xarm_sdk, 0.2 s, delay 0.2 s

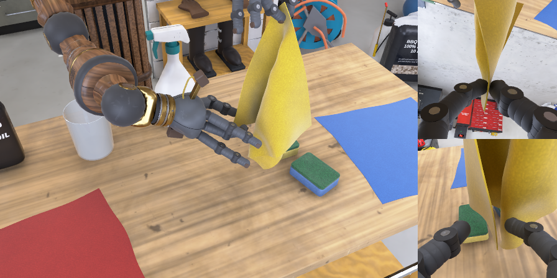R 737 90 169, 9 92 -39, 99 -10 0, 33, tips 0 -26 145, 23 99 133, 0 25 146, -23 103 129. L 760 150 403, 57 8 -82, -21 98 -5, 0, tips 0 11 146, 23 -78 145, 0 -6 148, -23 -78 145. Camera 1283 -208 706, -66 29 -69, 40 92 0
right.set_servo_cartesian([736.9, 90.1, 169.0, 179.7, -67.0, 84.4])
right.set_gripper_position(225)
right.move_thumb(0.0, -26.2, 144.7)
right.move_index(23.0, 98.8, 132.5)
right.move_middle(0.0, 24.9, 146.3)
right.move_ring(-23.0, 102.9, 128.7)
left.set_servo_cartesian([759.8, 150.0, 402.9, -176.6, 35.0, -165.7])
left.set_gripper_position(0)
left.move_thumb(0.0, 10.6, 145.8)
left.move_index(23.0, -77.7, 145.4)
left.move_middle(0.0, -6.2, 148.3)
left.move_ring(-23.0, -77.7, 145.4)

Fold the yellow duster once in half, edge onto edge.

right.set_servo_cartesian([737.4, 90.1, 169.5, 179.7, -67.0, 84.4])
right.set_gripper_position(175)
right.move_thumb(0.0, -22.2, 144.7)
right.move_index(23.0, 103.3, 129.2)
right.move_middle(0.0, 20.9, 146.3)
right.move_ring(-23.0, 102.2, 129.2)
left.set_servo_cartesian([759.8, 150.0, 403.0, -176.6, 35.0, -165.7])
left.set_gripper_position(4)
left.move_thumb(0.0, -4.0, 139.0)
left.move_index(23.0, -78.4, 145.0)
left.move_middle(0.0, 17.5, 135.8)
left.move_ring(-23.0, -78.4, 145.0)
